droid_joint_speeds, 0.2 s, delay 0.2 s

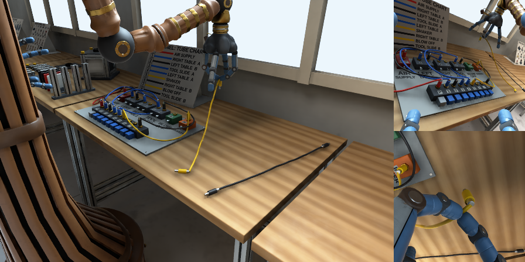R joints -22 13 31 100 -7 -111 53, 607 -285 200, 1 -1 -100, 44 -90 1, 0, tips 0 -8 165, 121 0 175, 0 10 165, -121 0 175. L joints 13 -56 33 98 126 -90 34, 123 297 244, 84 -55 1, -19 -26 95, 195, tips 0 110 179, 110 0 179, 0 -109 179, -109 0 179. Torso joints 623. Camera -220 -1006 505, 63 64 -44, 72 -70 0

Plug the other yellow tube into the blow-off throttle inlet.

[-0.02, -0.01, -0.01, 0.01, 0.01, -0.01, -0.01, 1.00, 0.000, 0.000, 0.000, 0.000, 0.000, 0.000, 0.000, 0.000, 0.000, 0.000, 0.000, 0.000, 0.00, 0.00, 0.00, 0.00, 0.00, 0.00, 0.00, 0.00, 0.000, 0.000, 0.000, 0.000, 0.000, 0.000, 0.000, 0.000, 0.000, 0.000, 0.000, 0.000, 0.000]
